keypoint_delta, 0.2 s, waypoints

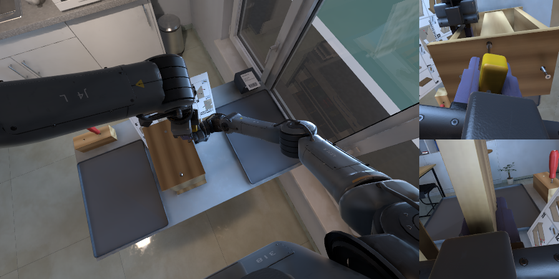R -149 743 258, -92 -1 -38, -38 0 92, 20. L -75 536 213, 0 100 -1, 8 -1 -100, 26. Base. Camera 963, 0 94 33, 100 0 0

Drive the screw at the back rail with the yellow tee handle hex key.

R500499500492501518507501481 L500506499494500526506500475 B500500500
